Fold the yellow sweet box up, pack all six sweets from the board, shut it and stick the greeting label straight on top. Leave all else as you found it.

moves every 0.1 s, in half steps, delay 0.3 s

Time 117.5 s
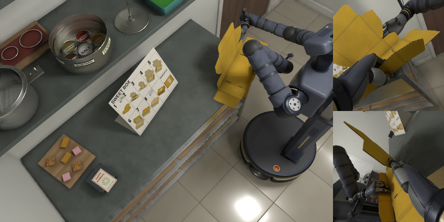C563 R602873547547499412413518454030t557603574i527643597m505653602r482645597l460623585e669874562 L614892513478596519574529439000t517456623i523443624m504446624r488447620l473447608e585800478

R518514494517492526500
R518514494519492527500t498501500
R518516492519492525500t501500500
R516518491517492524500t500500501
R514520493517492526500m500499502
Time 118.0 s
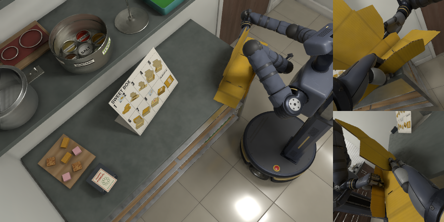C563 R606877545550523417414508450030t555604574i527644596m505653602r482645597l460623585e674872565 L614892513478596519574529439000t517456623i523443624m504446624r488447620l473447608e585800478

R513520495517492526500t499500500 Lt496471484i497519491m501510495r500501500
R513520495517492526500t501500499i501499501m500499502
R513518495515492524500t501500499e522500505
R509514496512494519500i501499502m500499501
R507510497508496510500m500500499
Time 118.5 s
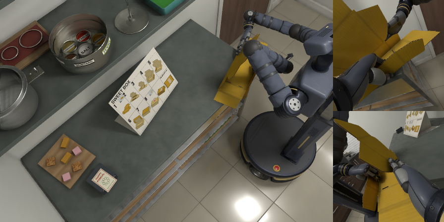C563 R610883543546550427417495445030t555604575i526644596m504654601r482645597l460623585e679873565 L614892513478596519574529439000t517456623i522443624m505446624r488447620l473447608e585800478

R503506497m500499500
R501502496502498500500i501500500m500498502
R500500498i500499501r500499501
Rm500498503
R502502500502498500500i500499500
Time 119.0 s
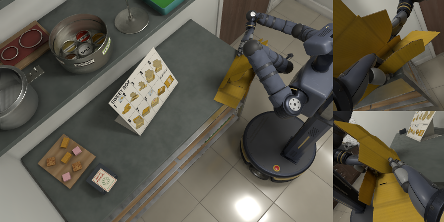C563 R611886543543559432419491442031t556604574i527644596m504654600r482645597l460623585e682873565 L614892513478596519574529439000t517456623i522444624m505446624r488447620l473447608e585800478

R502504498503496505500i500499501m501498503r500499502
R502508498506492509500i500498502
R504512501510490512500m501497503
R504512501511490515500r501500500
R504512499513490515500
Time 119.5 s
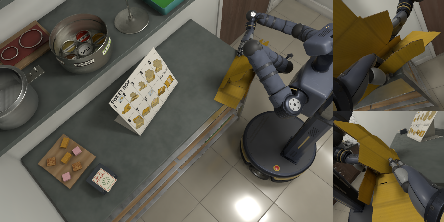C563 R611887543542563434421490440030t556604574i527644596m504654601r482645598l460623585e682873565 L614892513478596519574529439000t517456623i522444624m505446624r488447620l473447608e585800478

R504512499513490515500m502498503
R504514499513492517500
R507516497515494517500m502497504
R507516497517496516500m502498502
R507516495516494514500
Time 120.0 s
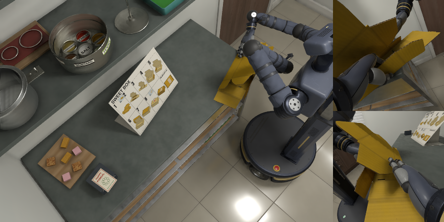C563 R611890544535575444427485434031t556604574i527644596m504655601r483645597l460623585e684874565 L614892513478596519574529439000t517456623i522444624m505446624r488447620l473447608e585800478

R505514495512494509500r499500500
R505512495509494504500m502495506
Rm502494507
Rt500500501m502493507
Ri500495506m502493507
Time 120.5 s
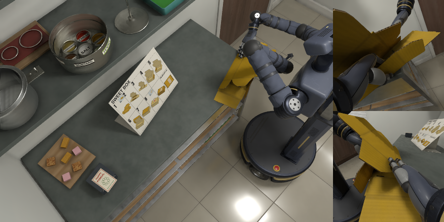C563 R612893545525584452429482431032t556604574i527646593m504656599r482645597l460623585e688874565 L614892513478596518574529439000t517457623i522444624m505446624r488447620l473447608e585800478

Ri500495507m502493508
Rt501500500i500494507m502494507
Rt500500499i500493508
Rt501500500i500493508m502492509
Rt499500500i500493508
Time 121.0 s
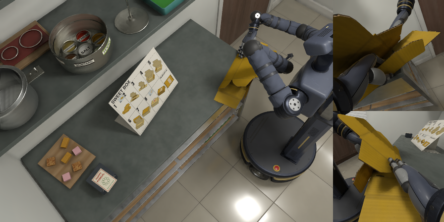C563 R612893544525584452429482431032t556604575i527646594m504655600r482645597l460623585e688874565 L614892513478596519574529439000t517457623i522444624m505446624r488447620l473447608e585800478

Ri500492509 Lt496471483r500502499
Rm503492509
Rt498501500
R507510497
Rm502493507
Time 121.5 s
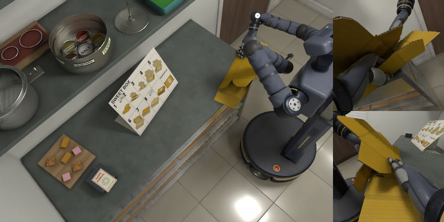C563 R611893544525584452429482431031t557603574i527644596m504654601r482645597l460623585e688875565 L614892513478596519574529439000t517457623i522444624m505446624r488448620l473447608e585800478

Ri500493507
hold
Rm502493507
Ri500493508
hold
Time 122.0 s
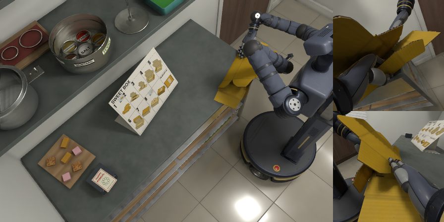C563 R612893544525584452429482431030t555604574i527644596m504653602r482645597l460623585e688875565 L614892513478596519574529439000t516457623i522444624m505447624r488448620l473447608e585800479

hold
hold
hold
Ri500492507
Rm502493507
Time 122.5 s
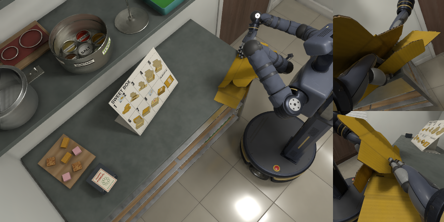C563 R612893544525584452430482431030t555604574i527644597m505653602r482645597l460623585e688875565 L614892513478596519574529439000t516457623i522444624m505447624r488448620l473447608e585800479

Ri500493506
Ri500493507
hold
R504506499501496494500i500494507
R504502499496498489500m501494507
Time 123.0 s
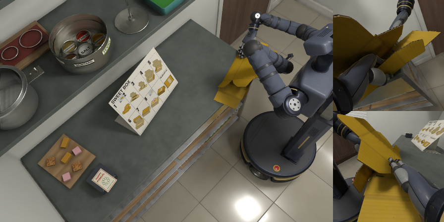C563 R612893544525584452430482431029t555604574i527643597m505653602r482645597l460623585e688875565 L614892513478596519574529439000t516457623i522444624m505447624r488448620l473447608e585800479

R500494500492498482500i499493507m501494507
R498488502485500474500i499494506m501495506
R493484503480502469500i499496504m501495505
R493480503478502467500i500497503m501495505e467486503
R493478503480504467500e471476510
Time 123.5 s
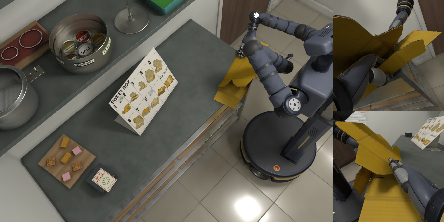C563 R612891544533577446427484433026t556604574i527639601m505651605r482645597l460623585e684874565 L614892513478596519574529439000t516457623i522444624m505446624r488448620l473447608e585800478

R491476504482506470500i500504496m500497503
R491476506482506470500i500506494e476484505
R489476506482506470500i500506494m500499501
R490476508482508470500m500499500
R488478510480508469500m500500499
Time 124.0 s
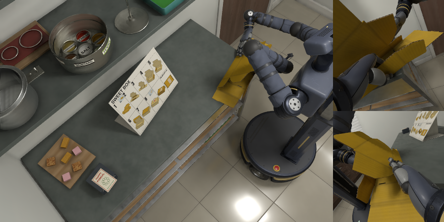C563 R610883545550550429420495440026t556604574i527641599m505648608r482645597l460623585e677870567 L614892513478596519574529439000t516457623i522444624m505446624r488447620l473447608e585800478

R487482512480508471500m500501498
R487484512479508473500m500502497 Lt497471485m499510494r501503499
R489484512477510473500m500502497
R489486514475510474500m500502498
R492490519474510476500 Lm502508495r500502499
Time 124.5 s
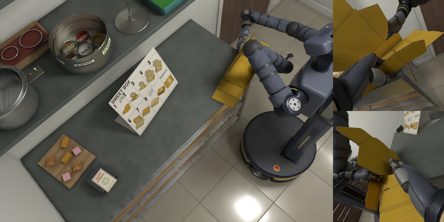C563 R606877548554521418416506446028t556604574i527643597m505650604r482645597l460623585e671869566 L614892513478596519574529439000t515457623i522444624m503446624r488447621l473447608e585800478

R493494521474512480500m500501500
R495498523473514482500m500501499
R497498526471514482500 Lm501510495
R502496531474516480500
R512494537476520480500
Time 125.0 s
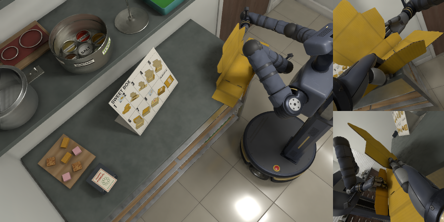C563 R604874552546493412412510453029t556604574i527643597m505653603r482645597l460623585e669870564 L614891513478596519574529439000t515457623i522444624m504445624r488447621l473447608e585800478

R520494541483520482500
R518494539494516489500e534494513
R514496530506510499500
R510500519521502509500
R508502512532498515500
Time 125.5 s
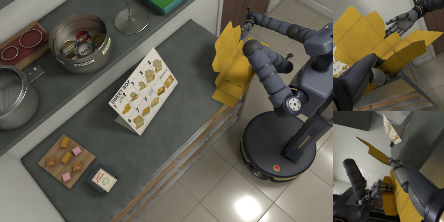C563 R607872562529471409408517466029t556604574i527643597m505653602r482645597l460623585e676872565 L614891513478596519574529439000t515457623i522444624m505446624r488447621l473447608e585800478

R510502512534498515500
R512502511534500515500
R512502511533498517500
R512502511533498517500
R510502508534498515500
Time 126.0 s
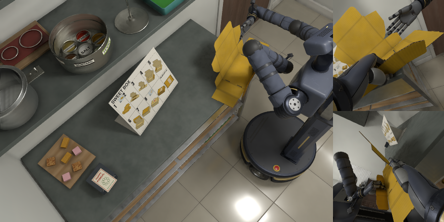C563 R609873566530499404406515471029t556604574i527643597m505653602r482645597l460623585e678867569 L614892513478596519574529439000t515457623i522444624m505446624r488447621l473447608e585800478

R510502508534498515500
R512502511534498515500
R512504511533500517500e534482513 Lt499471484m500511494r501503499
R512502509533500517500
R513502507534498515500
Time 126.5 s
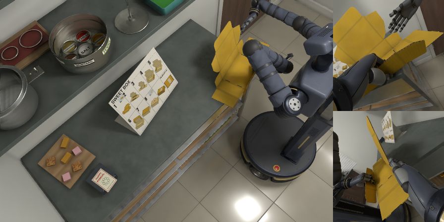C563 R613875569529532410404510472029t556604574i527643597m505653602r482645597l460623585e683863572 L614892513478596519574529439000t515457623i522444624m505446624r488447621l473447608e585800478

R513504507534498515500
R509504506530500514500
R509502506524500511500
R505502503515498507500
hold
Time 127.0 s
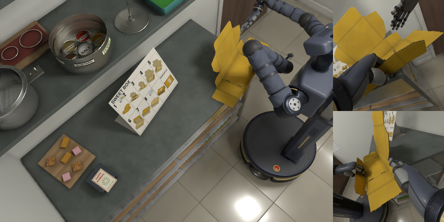C563 R615877572523562425404504474029t556604574i527643597m505653602r482645597l460623585e692859574 L614891513478596519574529439000t516457623i522444624m505446624r489447621l473447608e585800478

hold
R500498500500502500500
hold
R502500500500500500500
Lt499484493i499511496m499506497r500501499
L500498500t500498500i500501500m500501500r500501500e496506499
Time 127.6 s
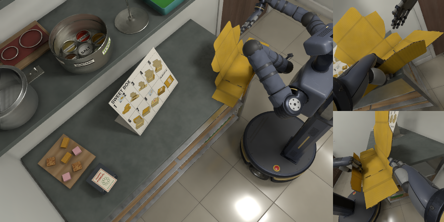C563 R616878572521567429404503474029t556604574i527643597m505653602r482645597l460623585e695859574 L614892513478596519574529439000t516457623i522444624m505446624r489447621l473447608e585800478

R498498498 L502492500t500501500i500499500m500499500r500499500l500499500e484512497
L502480498500502500500t500502500i500498500m501497500r500497500l500497500e473514490
L505468497500504500500t499503499i500497499m501496499r500496500l500495500e468512485
L507456495500504500500t499510500i500492500m500493500r500491500l498490500e465506480
R500500500 L508446493500506500500t499519501i500482501m499485501r500488500l499483501e466504476
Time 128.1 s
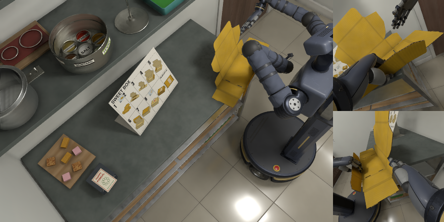C563 R616878572521567429404503473029t556604574i527643597m505653602r482645597l460623585e695859574 L614890513478596519574529439001t516459624i522442625m505444625r489446621l473446608e582801477

R502500500 L507442495500506500500t499521501i499481501m499484501r499485501l500482501e468502477
L507448495500506500500i499489500m499487500r499488501l501487500e473504482
L505462495i499497500m499493500r499490500l501492500e481506486
R498500500 L503476497500502500500t500503500
L502488498
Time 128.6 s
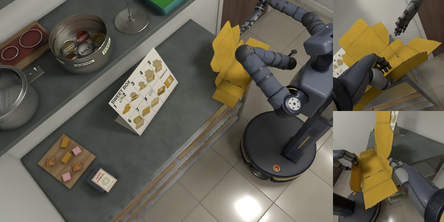C563 R616878572521567429404503473029t556604574i527643597m505653602r482645597l460623585e695858574 L616877512479596520571529435039t515479625i521423625m505427625r489429622l472426610e573803472

hold
L500500500
hold
L496500499500504500500t500507500i500493500m500493500r500493500l500493500e489506494
L488496497498510500500t500516500i500485500m500485500r500484500l500486498e472510480
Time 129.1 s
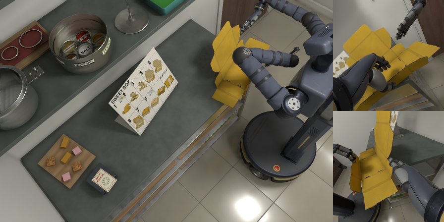C563 R616878572521567429404503473029t556604574i527643597m505653602r482645597l460623585e694859574 L617873511479596520570529434047t515484625i521422625m504422625r488422621l472420610e572803471

L478494495495518497500t500522500i500478500m500478500r500478500l500482495
L466490495493526494500t501521498i500482499m500479500r500479500l500486494e438498434
L461488492491532494500i500490499l500491495
L459488489491534494500i500494499m500494500l500494497
L459488491491534496500
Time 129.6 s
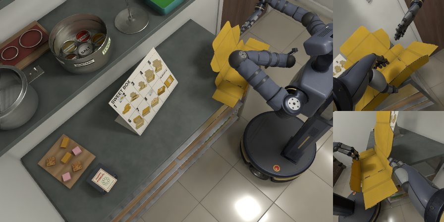C563 R616878572521567429404503474029t556604574i527643597m505653602r482645597l460623585e694859574 L612871511483597519561525425092t515506625i521400625m504400625r488399622l472401605e563803462

R502500500 L461488492489534496500l499496498
L463488492489534494500
L461488492491534494500
L463492492493534494500
L468502495495534497500
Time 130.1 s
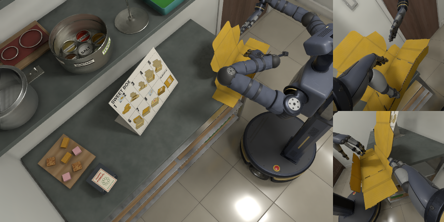C563 R616878572521567429404503474029t556604574i527643597m505653602r482645597l460623585e695859574 L602868508493599513535514407096t515512623i521395625m504394625r488394622l472396602e548802437

L476512497494534499500
R500500500 L480518496494534501500
L480518496496534501500
L480518496496536501500e498498473
L480518496496536501500
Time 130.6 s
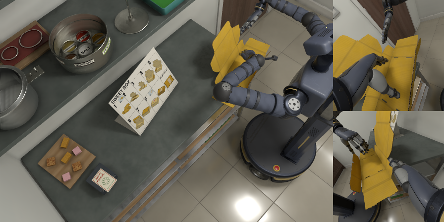C563 R616878572521567429404503474029t556604574i527643597m505653602r482645597l460623585e695859574 L595870507498600508504508400096t516512623i521395625m504394625r488394622l472396602e543804420

L480518496496534501500
R500500500 L480518496496534501500
L480518496496536501500
L480518498496536501500
L480520498496536501500
